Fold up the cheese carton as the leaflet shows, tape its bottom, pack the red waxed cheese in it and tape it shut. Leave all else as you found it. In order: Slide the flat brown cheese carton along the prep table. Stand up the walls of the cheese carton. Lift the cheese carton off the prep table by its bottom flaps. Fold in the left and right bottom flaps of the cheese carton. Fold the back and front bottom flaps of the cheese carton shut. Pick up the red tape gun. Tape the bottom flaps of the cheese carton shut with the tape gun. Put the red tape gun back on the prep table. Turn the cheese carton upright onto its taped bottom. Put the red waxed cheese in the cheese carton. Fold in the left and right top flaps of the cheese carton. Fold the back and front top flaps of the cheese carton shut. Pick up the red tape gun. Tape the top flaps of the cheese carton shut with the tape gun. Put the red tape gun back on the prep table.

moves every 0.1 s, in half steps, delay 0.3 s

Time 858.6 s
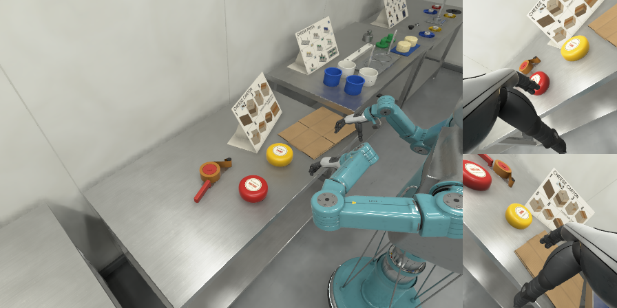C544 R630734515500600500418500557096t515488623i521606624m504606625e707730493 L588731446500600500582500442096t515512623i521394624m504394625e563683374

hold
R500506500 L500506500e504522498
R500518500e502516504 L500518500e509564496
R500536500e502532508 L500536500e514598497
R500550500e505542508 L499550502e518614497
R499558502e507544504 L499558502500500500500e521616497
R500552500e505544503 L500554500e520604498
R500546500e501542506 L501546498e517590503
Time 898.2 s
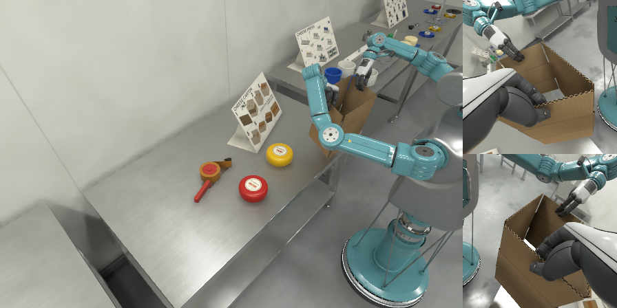C544 R651701563513598484422500438000t515539624i521555624m505550626e726676570 L604701525513598484422500438000t515462624i521450625m504445626e587690460

B512550509
Rt501515495m502491495 B512554510
B513558510
B514561511
B515563511
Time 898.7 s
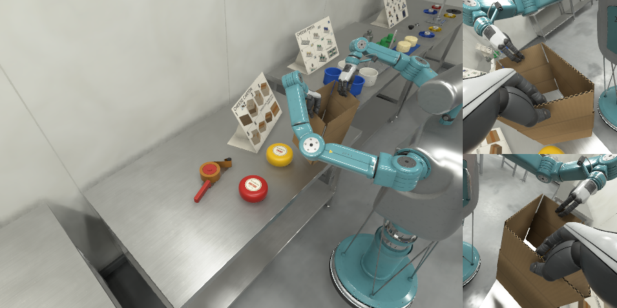C544 R626702551513598484424500435000t514539623i521555624m503550625e701676559 L580701512513598484424500435000t515462624i522450625m504445625e565690446

B515566512
B515568512
B516570513
B516570513
B516571513
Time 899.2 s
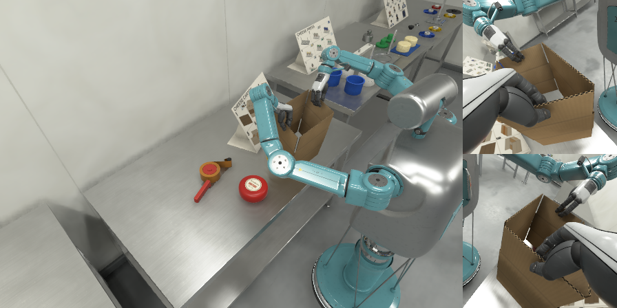C544 R591702532514598485426500432000t514539624i521555624m503550625e665676543 L546702491514598485427500432000t515462624i522450625m504445625e534690424

B516571513
B516570512
B516569512
L502500501 B515568512
B515566512
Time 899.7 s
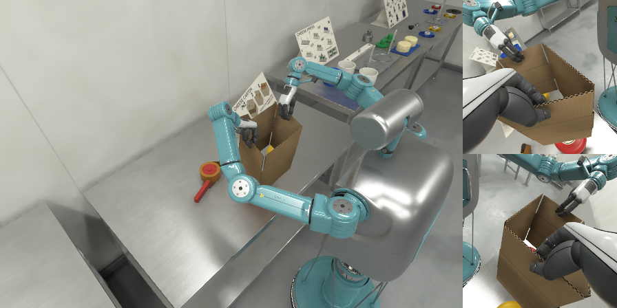C544 R551702508515598486430500429000t514539624i521555624m503550625e625676523 L509701464515598485430500429000t515462624i522450625m504445625e500690398

B514563512
B514560511
B513557510
B512553509
B511549509
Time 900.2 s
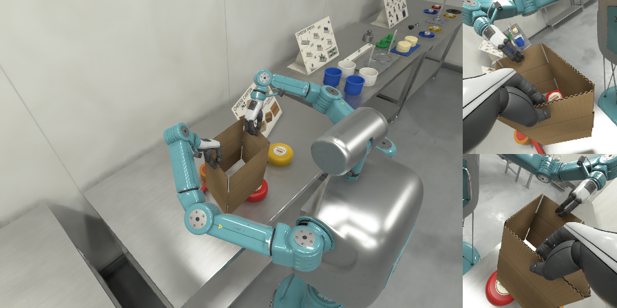C544 R515701483516598486433500426000t514539624i521555624m503550625e588676502 L474702438516598486433500425000t515462624i522450625m504445625e468690371

B510544508
B509539507
B508534506
B507529506
Lm501509495 B506524505
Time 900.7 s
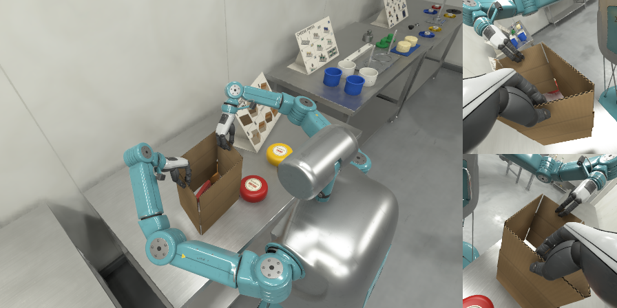C544 R488701463516598487436500423000t514539624i521555624m503550625e560676485 L449702417516598487436500423000t515462624i522450625m504445625e445690350

B504518503
B503512502
hold
hold
hold
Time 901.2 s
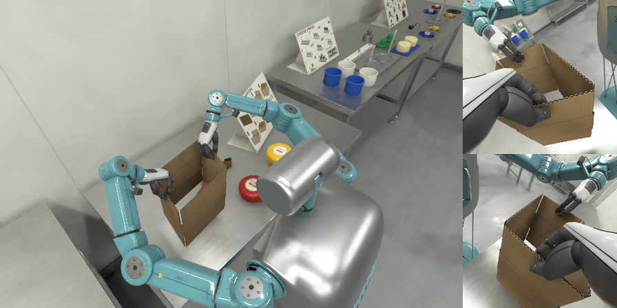C544 R473702452517598487437500422000t514539624i521555624m503550625e545676475 L435702405516598487438500422000t515462624i522450625m504445625e433690338

hold
hold
hold
hold
R499504497 L498504499
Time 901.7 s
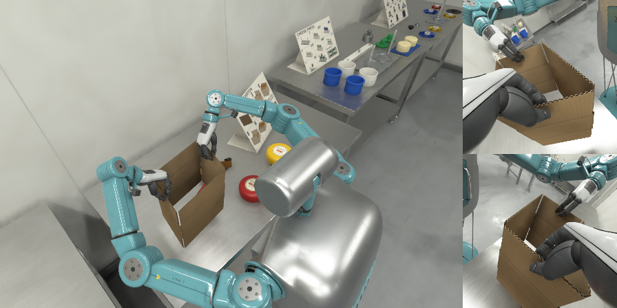C544 R473701452516598487438500422000t514539624i521555624m503550625e544676475 L435702404516598487438500422000t515462624i522450625m504445625e432690337

R491522488498494496500 L490522489498494496500
R484542476496490495500 L478542479497488493500
R481552467494486494500 L472552473495486492500t503483493
R481552462497486493500 L471552470496486495500
R484548462497486493500 L474548470496486495500
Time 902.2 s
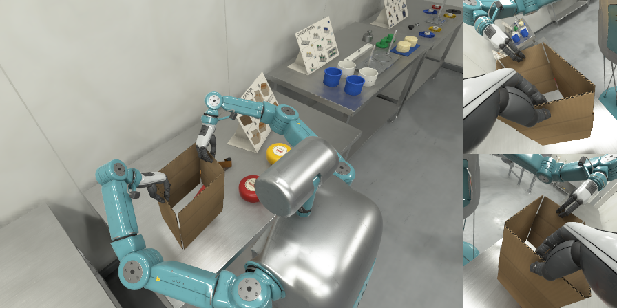C544 R471705450518597486440500420000t514539624i521555624m503550625e543677474 L433705403518597486440500420000t515462624i522450625m504445625e432691336

R484546462497488493500 L472546469497486493500
R481544462497488493500 L472542469495486492500
R482542465497486493500 L474540470494486494500
R485534472496488495500 L480536476498490496500
R491530480 L484530483499492497500
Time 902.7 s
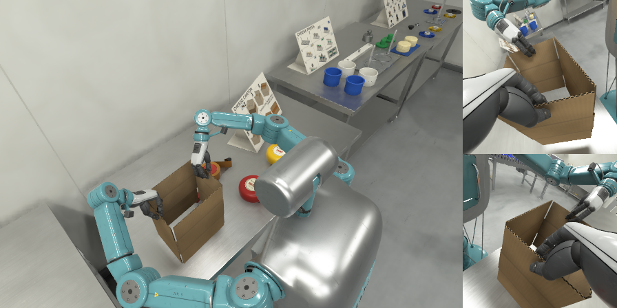C544 R467717440525596486450500414000t514539624i521555625m503550625e534684469 L426718395526596486450501413000t515462624i522450625m504445625e431700327

R495526490500498500500e492504495 L494526491
R499522497 L499520497
R500512500 L500512500
hold
hold
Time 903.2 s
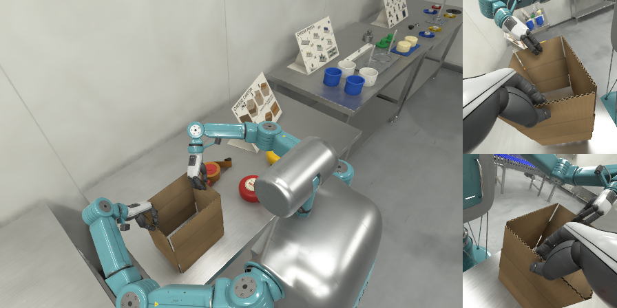C544 R464726435529595486456500410000t514539624i521555625m503550625e528688464 L423726390530594486456501410000t515462624i522450625m504445625e431704321

hold
Rt501508497i500497499m501495497 L500502500t501491497i499504498m500505498
Rt499500500i500500501m500499500 Lt499500500i500501500m500501500
Rt500499500i500501500m500501500 Lt500501500i500499500m500499500
Rt500499500i500502500m500502500 Lt500501500i500498500m500498500
Rt500498499i500502499m500502499 Lt500502500i500498500m500498500
Rt500498500i500503500m500503500 Lt500502500i500497500m500497500
Rt500491500i500509500m500512500 Lt500509500i500488500m500491500
Rt500486501i500515501m500515500 Lt500514500i500482500m500487500
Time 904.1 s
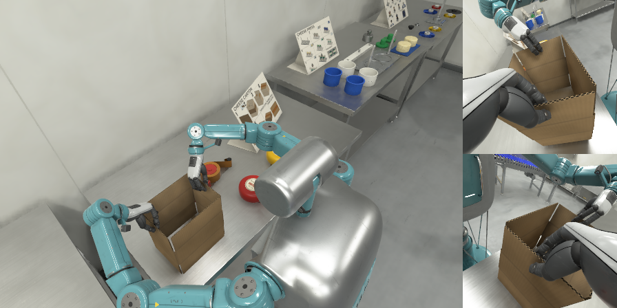C544 R464727435529595486456500410002t514537624i521557625m503552626e528689464 L423727390530594486456500410003t515464624i522449625m504443625e431705321

Rt501482501i500519501m501520500 Lt500518500i500479500m500483500
Rt501487500m501515500 Lt500513500i500485500
Ri500506500m501510500 Lt500506500
hold
Ri500499500
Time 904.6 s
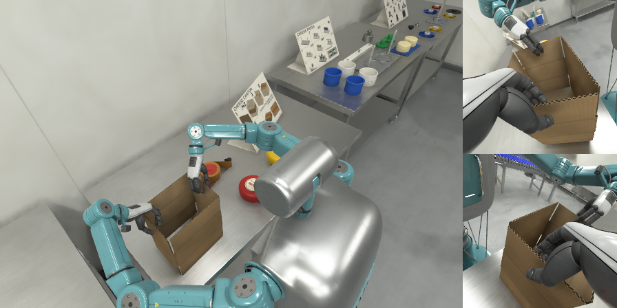C544 R464727435529595486456500410030t515524625i521572626m503567625e528689464 L423727390530594486456500410031t515477624i522431625m504430626e431705320

Rt500499500 Li499499500
hold
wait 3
R500486500 L500488500
R500460500 L500466500
R505446503498504503500 L498450496503500499500
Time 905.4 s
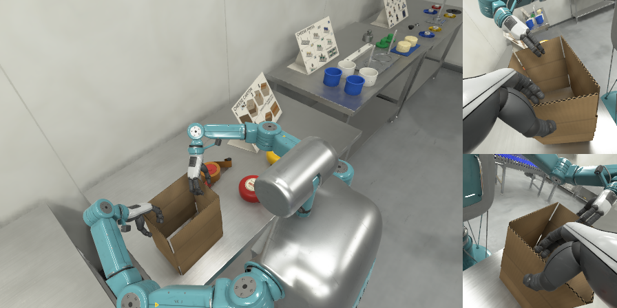C544 R464727435529595486456500410046t515517624i521577626m504577625e528689464 L423727390530594486456500410045t515483624i521423625m504423625e431705320

R514448511497512512500 L495448490509500501500
R525464520496522518500 L487458480517500503500
R532482524494528525500 L482476468527498505500e498504442
R534494526495530527500 L476492459532498506500
R533498523494532529500 L472498457535498505500
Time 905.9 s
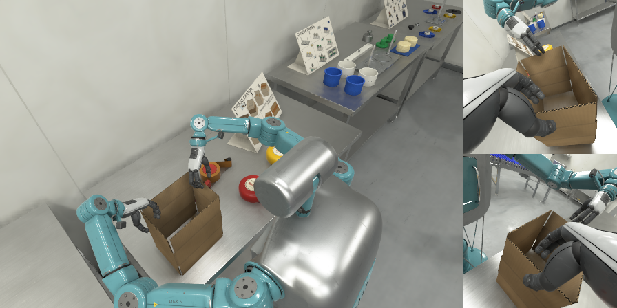C544 R466717436523596483451496413046t515517624i521577626m504577625e531685467 L422717389529595490456504410045t515483624i521423625m504423625e430702320

R533498523492532528500e603518538 L473500460535498505500
R534500526492530528500 L477502462536498503500
R533502523492530528500 L480508464535498501500
R530508521491528530500 L481518470534498498500
R526514519490526531500 L486526477535500496500
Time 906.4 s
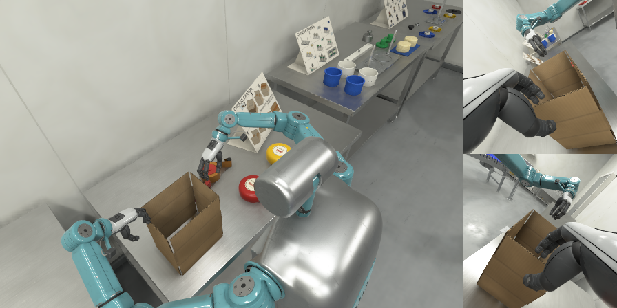C544 R473715442493597476432477431046t515517624i521577626m504577625e557690481 L415715380524595519457528414045t515483624i521423625m504423625e431705305

R523524516487522532500 L491536488533500492500
R515536509482516533500 L496546495532498487500
R505552503479508534500 L501554503531500484500
R496562500478504536500 L501558506531500484500
R492568497478502536500 L503558507531500484500
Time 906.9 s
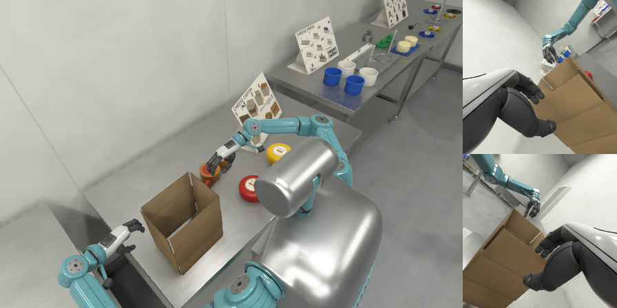C544 R479718447460587472428451451046t515517624i521577626m504577625e582697483 L412721375527583548460555427045t515483624i521423625m504423625e437715294

R492570495478500536500 L503558507529500483500
R492570495478500536500e497630432 L503558507529500483500
R493556496482500529500e493608435 L503546507525500487500
R498532499e496556460
R500508500498500503500e500514488
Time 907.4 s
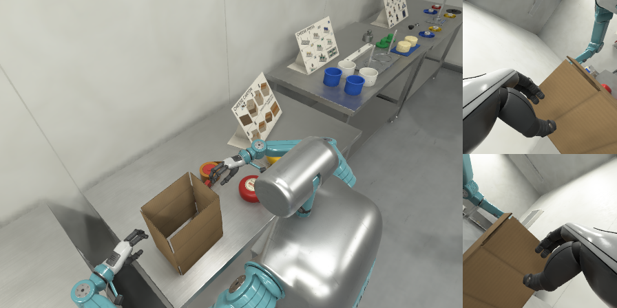C544 R477734446435563458447423466046t515517624i521577626m504577625e590720476 L413735377538562569470579446045t515483624i521423625m504423625e443728296

L501500498
hold
hold
hold
R487500490 L509500508500498500500
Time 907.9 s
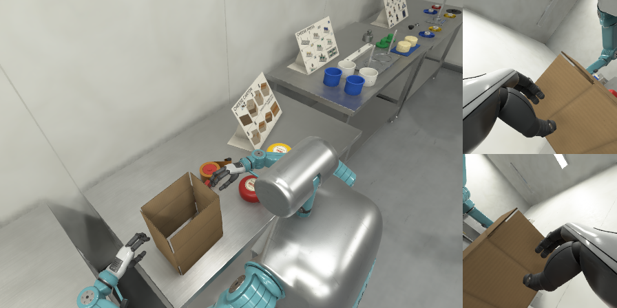C544 R476739445429554454455416471046t515517624i521577626m504577625e589734467 L413739378540554574474584453045t515483624i521423625m504423625e445733299

R477502481500498500500e476518490 L520500517e508508486
R474504474e471522487 L526504523
R474506474e476514490 L525506525
R475506475 L525506527
R478504475 L524504526
R478504475 L523504524
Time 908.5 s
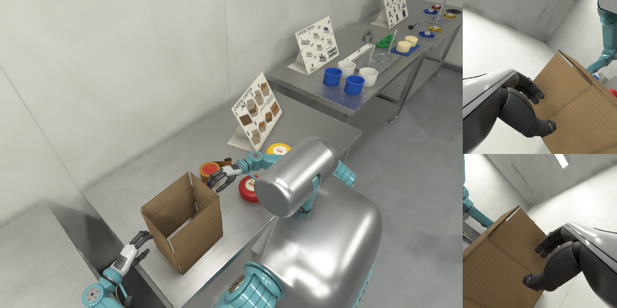C544 R472739442430554453455416470046t515517624i521577626m504577625e585737465 L416739381540554574474584452045t515483624i521423625m504423625e447734298

R476504474i501501500 L522504525
R478504475 L522504525i501497501
R481502477502498497500i502504500 L520504524497500501500i501495502
R485504479508498486500i502507501 L516504519487500506500i501492502
R488504485516500477500i501508501 L512506515475500513500i501492502
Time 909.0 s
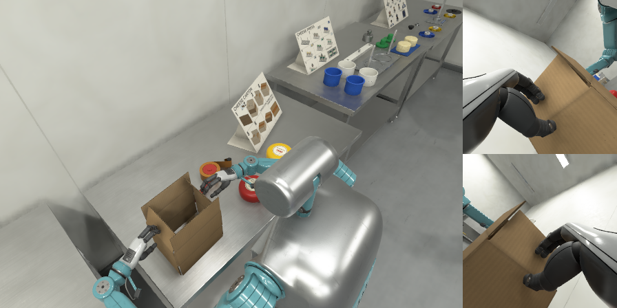C544 R466740436429554454455416471044t515517624i520574625m504577625e580738464 L422740387540554574474584453043t515483624i520427624m504423625e449736299

R489504491521500470500i501507501 L507504511468500518500i501493501
R490506494523500467500e470398564 L507506511465500518500
R490508494522500464500i500505501 L504508512464500520500t501501500
R492508495522500464500 L505508510464500520500
R492508495521500466500 L505508510464500520500i500499500e473458502
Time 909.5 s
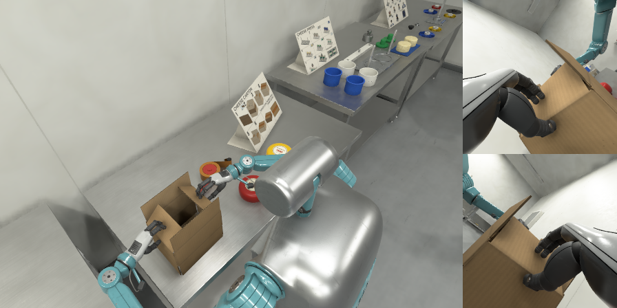C544 R463740433438566459445425463046t515516624i522577625m504577625e576729471 L425740390535566566469575441046t514483624i521422626m504423625e447734297

R490510496521500466500i500501500 L505510510463500517500i500501499
R492514497524500465500i500501500 L504514509462500519500
R492518497525500464500i500499500 L504516509464500520500i500502499
R491520499523502463500 L503522507464500520500
R493518500522502464500i500497500 L501524506462500519500i500503500
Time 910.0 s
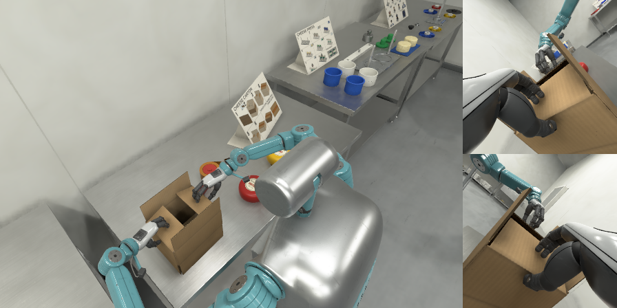C544 R462742432460588473427452452047t515516624i522580626m504577625e565704481 L425742392523588542459548422048t515484624i521419626m504423625e441724297

R499526502524502465500t500501500i500499499 L502526501462500519500
R503530502524500465500t500506500i499496500m500499501 L503528499462500519500
R508524505520500468500t500500501i500499500m499499501e457468483 L499524494466500517500
R510520511518500471500t500499500 L492520490470500514500
R512516515516502475500 L488516485474500512500
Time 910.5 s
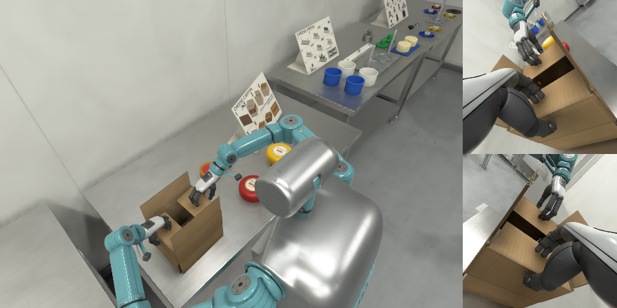C544 R462746431488599492417485445047t515516624i522578626m505578624e551692479 L426746392506599513453515413047t515484624i521422625m504422625e436718303

R513514517513502480500 L484514483477498511500
R515512521509500485500 L483512482483498508500m500503500
R518510520506500490500m500496500 L481510481488500504500m500505500
R514506516504502493500m500494500 L486506484493500503500m500506500
R505502508m500493499 L493502493
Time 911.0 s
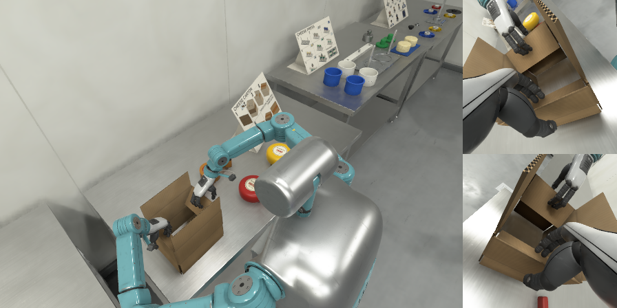C544 R465749434510599507417512445047t515517624i521577626m504580626e543687475 L424750389494599490453488412048t515484624i521423625m504419626e434714309

R496498495498500503500m500492499 L502496504504498498500m500508499
R490490486492500509500m500491498 L511490512510498495500
R486476482487500518500 L516476517518500490500m500508498
R484460481485502524500m500493498 L517460518525500487500m500507498
R488442485484502525500m500497499 L513440513527500486500
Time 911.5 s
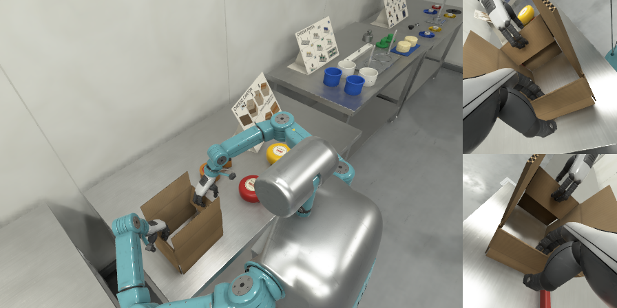C544 R466750436513599509418516445047t515517624i522578626m504581626e543686475 L422750388493599486453485413048t515484624i521423625m504420626e434714309

R494426491482500524500m500501500e533488516 L507426507526500485500m500499500
R499416497484500523500m500504501 L502416501525500487500m500496501e494484482
R502418501486500522500m500504501 L499420497522500488500
R502448501492500514500 L499446497514500492500m500497500
R502482501m500502500
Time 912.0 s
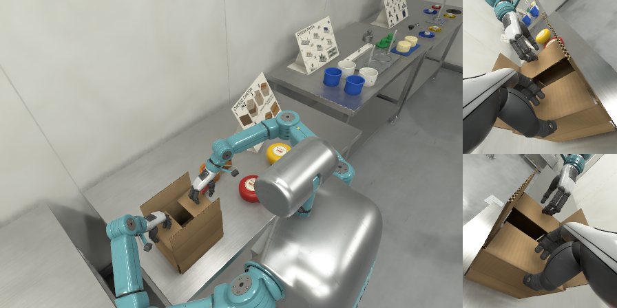C544 R462738431494600496417492445043t515517624i522577626m504573624e549686478 L426738392504600507453508412044t515484624i521423625m504428624e434714306

Rm500501500 Lm500499500
hold
hold
hold
R464464482516508489500t500503500i500497500m500497500 L541460521484502514500t500497500i500502500m500503500
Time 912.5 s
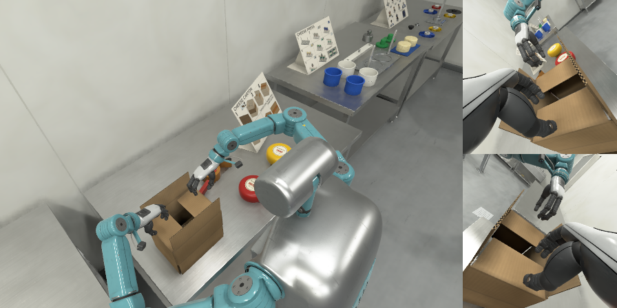C544 R462727431484598489418481446046t515517624i522577626m504577625e554684480 L427727392509598518454520414046t515484624i521423625m504423625e433712304

R429430470532516480500t500505500i500495500m500495500 L584422536473504528500t500495500i500505500m500505500
R415424485535518493500i500494500m500495500 L602420514484510530500m500505500
R418448510528516512500t500504500i500494500m500495500e446446455 L604448477499516521500t500496500i500504500m500505500
R413472523524510522500t500504500i500494500m500495500 L607478460509522515500t500496500i500504500m500505500
R403488524522506525500i500494500m500495500 L609504461511524516500i500504500m500505500
R390506521520504522500t500504500i500494500m500495500 L598542471513524517500t500496500i500504500m500505500
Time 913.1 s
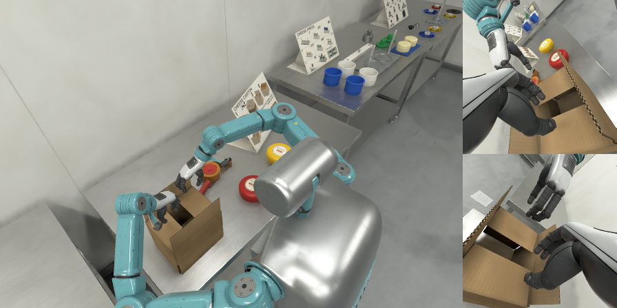C544 R451716429491599506413495451038t515520624i522573626m504573625e539672471 L440715396495600506449502414039t515480624i521427625m504427625e430704313

R390520519516502517500t500504500i500494500m500495500 L580574481513522517500t500496500i500504500m500505500
R424542512510500511500t500504500i500494500m500495500 L546598491512514515500i500504500m500505500
R467558508505500508500t500504500i500494500m500495500e481532488 L514608500511506512500t500496500i500504500m500505500
R497552501501500503500t500504500i500494500m500495500e496522502 L493608512507502507500t500496500i500504500m500505500
R510534495495500497500t500505500i500494500m500495500e501514506 L484598518t500496500i500504500m500505500
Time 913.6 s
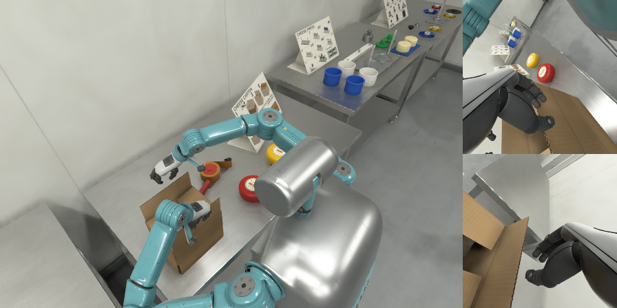C544 R425714435475594524411488455024t515525624i521564626m504566625e525672459 L465720389480596518433500426027t516475624i521432625m504434625e432708307

R516518486491500492500t500505500i500493500m500495500e501504503 L483568516t499496500i500504500m500505500
R517508480489500488500t500505500i500493500m500495500 L489536510t499496500i500504500m500505500
R522500476486500484500t500505500m500495500 L495512504t500496500i500505500m500505500
R527500472483500482500t500505500m500495500 Lt500496500i500505500m500505500
R529504469481500481500t500505500m500495500 Lt500496500i500505500m500505500
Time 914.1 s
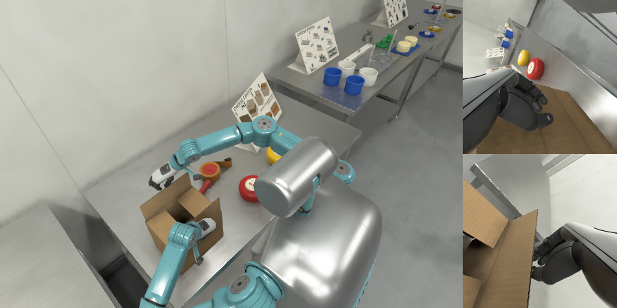C544 R422724434476594523411488455010t515532624i522555626m504558625e523678458 L464745391475594523431500427015t516470624i521438625m504442625e438720299

R530512467482500480500t501505500 L499500502t500496500i500505500m500503500
R529524469488500485500t502505500 Lt500495500i500505500
R528536470494500491500t503507498i499495498m500497499 Lt500495500i500504500
R523546474496498495500t503521491i498485493m501493496 Lt500495500
R517548480t504529485i498479489m501490494
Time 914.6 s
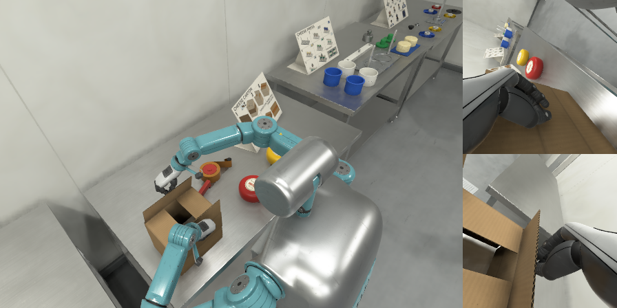C544 R430725426490599509410495457000t513539624i522551626m504551626e523678458 L464746392476594523431500428002t515464624i521445626m504450625e438721299

R510550492t507538477i498473484m501487492e502514504 Lt501490497i499508497m500503499
R506548499t507536478 L497496501t503476489i498517492m500508496
R501540503 L502476497496500495500t503472486i498520490m500509495
R496532510i497475485 L507452493492500490500t503481492i498514494m500505497
R477516530503492502500t507528485i498480489m501490494 L506430494489500488500t502491496i500508497m501502499
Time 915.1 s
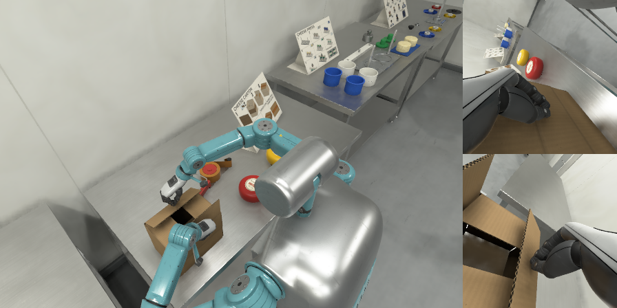C544 R435734421494600505410497456000t513544623i520549625m505549625e524682460 L464746392475594524431500428000t515459625i521449626m504450625e438721299

R459506550506484501500t505520489i499485492m500493496 L501418498485500486500t502499499i502503499m501499501
R452508555t503513493i499491496m500496498 L495426504485500486500t502501499i504502499m500498500
R456522548t502505496i501495498m499499499 L493442507489500488500m500499500
R474536526t502498500i503500501m500502501 L489466510494500491500
R496538507t501497500i501501501m500502501 L486484515i500501500
